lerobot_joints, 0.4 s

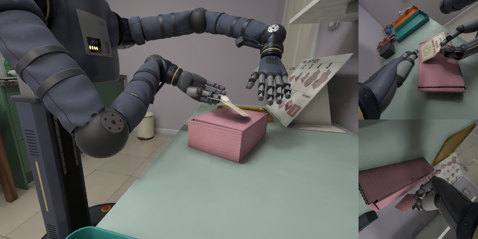R joints 39 4 -74 116 -24 -100 -45, 482 32 926, 85 -51 -13, 39 78 -49, 0, tips 10 45 122, 20 48 122, 4 67 125, -13 65 121, -28 68 109. L joints 103 20 -124 59 -27 63 107, 605 85 920, -10 4 -99, 3 100 4, 30, tips 55 -104 74, 27 -143 96, 4 -154 102, -17 -144 97, -40 -123 85. Torso joints 646. Base. Camera 496 -507 1011, -22 94 -27, 97 24 1
{"right_j1.pos": 38.7, "right_j2.pos": 4.0, "right_j3.pos": -74.3, "right_j4.pos": 115.9, "right_j5.pos": -24.4, "right_j6.pos": -99.6, "right_j7.pos": -44.8, "right_grip.pos": 0, "right_thumb_x.pos": 10.1, "right_thumb_y.pos": 45.4, "right_thumb_z.pos": 121.7, "right_index_x.pos": 20.2, "right_index_y.pos": 48.4, "right_index_z.pos": 122.2, "right_middle_x.pos": 3.8, "right_middle_y.pos": 67.4, "right_middle_z.pos": 125.0, "right_ring_x.pos": -12.9, "right_ring_y.pos": 65.0, "right_ring_z.pos": 121.5, "right_little_x.pos": -27.8, "right_little_y.pos": 67.6, "right_little_z.pos": 109.5, "left_j1.pos": 102.6, "left_j2.pos": 19.9, "left_j3.pos": -123.9, "left_j4.pos": 59.5, "left_j5.pos": -26.5, "left_j6.pos": 62.7, "left_j7.pos": 107.0, "left_grip.pos": 31, "left_thumb_x.pos": 55.4, "left_thumb_y.pos": -103.7, "left_thumb_z.pos": 74.2, "left_index_x.pos": 26.6, "left_index_y.pos": -143.5, "left_index_z.pos": 96.5, "left_middle_x.pos": 4.1, "left_middle_y.pos": -153.7, "left_middle_z.pos": 102.0, "left_ring_x.pos": -17.5, "left_ring_y.pos": -144.4, "left_ring_z.pos": 97.4, "left_little_x.pos": -40.1, "left_little_y.pos": -122.9, "left_little_z.pos": 85.2, "t1.pos": 646.3, "forward.pos": 0.0, "left.pos": 0.0, "turn_left.pos": 0.0}

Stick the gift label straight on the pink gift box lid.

{"right_j1.pos": 36.6, "right_j2.pos": 5.9, "right_j3.pos": -75.1, "right_j4.pos": 116.0, "right_j5.pos": -30.3, "right_j6.pos": -93.9, "right_j7.pos": -37.1, "right_grip.pos": 0, "right_thumb_x.pos": 15.8, "right_thumb_y.pos": 51.4, "right_thumb_z.pos": 119.9, "right_index_x.pos": 19.9, "right_index_y.pos": 43.5, "right_index_z.pos": 119.8, "right_middle_x.pos": 3.7, "right_middle_y.pos": 67.2, "right_middle_z.pos": 124.9, "right_ring_x.pos": -12.9, "right_ring_y.pos": 65.0, "right_ring_z.pos": 121.4, "right_little_x.pos": -27.6, "right_little_y.pos": 67.8, "right_little_z.pos": 109.4, "left_j1.pos": 102.0, "left_j2.pos": 17.8, "left_j3.pos": -123.9, "left_j4.pos": 56.6, "left_j5.pos": -27.7, "left_j6.pos": 67.9, "left_j7.pos": 103.3, "left_grip.pos": 31, "left_thumb_x.pos": 56.3, "left_thumb_y.pos": -103.3, "left_thumb_z.pos": 74.6, "left_index_x.pos": 26.4, "left_index_y.pos": -143.1, "left_index_z.pos": 96.7, "left_middle_x.pos": 4.2, "left_middle_y.pos": -152.8, "left_middle_z.pos": 101.8, "left_ring_x.pos": -17.5, "left_ring_y.pos": -144.4, "left_ring_z.pos": 97.4, "left_little_x.pos": -40.0, "left_little_y.pos": -123.0, "left_little_z.pos": 84.7, "t1.pos": 646.3, "forward.pos": 0.2, "left.pos": 0.0, "turn_left.pos": 0.0}
